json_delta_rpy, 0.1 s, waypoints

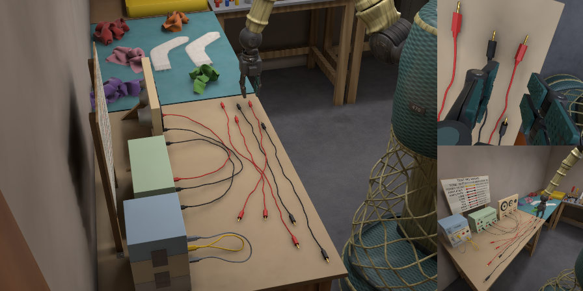R 364 -639 93, 0 -1 -100, -89 46 0, 40. Base. Camera 1555 804 1193, -47 -66 -59, -80 60 -3

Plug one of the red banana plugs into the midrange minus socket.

{"arm": {"position": {"x": -10.1, "y": -1.1, "z": -10.0}, "rotation": {"roll": 0.0, "pitch": 0.7, "yaw": -2.3}}, "base": {"forward": 0.2, "left": 0.0, "turn_left": 0.1}}
